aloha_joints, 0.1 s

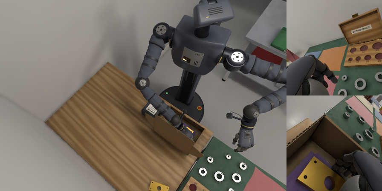R joints 68 0 -110 71 78 -28 -7, 449 169 27, 1 0 -100, 13 99 0, 67, tips 15 6 124, 21 88 126, 4 88 126, -13 88 121, -28 90 109. L joints 73 96 -77 131 45 -62 75, 458 421 302, 19 -1 -98, -89 -41 -17, 13, tips 15 -27 124, 15 -67 126, 6 -43 74, -10 -40 66, -22 -39 59. Torso joints 810. Base. Camera 866 133 1386, -37 -25 -89, -49 87 -5
[1.272, 1.673, -1.352, 2.287, 0.790, -1.076, 1.301, 0.14, 0.015, -0.027, 0.124, 0.015, -0.067, 0.126, 0.006, -0.043, 0.074, -0.010, -0.040, 0.066, -0.022, -0.039, 0.059, 1.179, -0.001, -1.920, 1.233, 1.356, -0.485, -0.131, 0.70, 0.015, 0.006, 0.124, 0.021, 0.088, 0.126, 0.004, 0.088, 0.126, -0.013, 0.088, 0.121, -0.028, 0.090, 0.109, 0.810, 0.000, 0.000, 0.000]

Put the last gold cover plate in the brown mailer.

[1.272, 1.673, -1.352, 2.288, 0.790, -1.076, 1.301, 0.14, 0.015, -0.027, 0.125, 0.015, -0.066, 0.126, 0.006, -0.043, 0.074, -0.010, -0.040, 0.066, -0.022, -0.039, 0.059, 1.199, 0.008, -1.912, 1.263, 1.347, -0.500, -0.106, 0.69, 0.015, 0.006, 0.124, 0.021, 0.088, 0.126, 0.004, 0.088, 0.126, -0.013, 0.088, 0.121, -0.028, 0.090, 0.109, 0.810, 0.000, 0.000, 0.000]
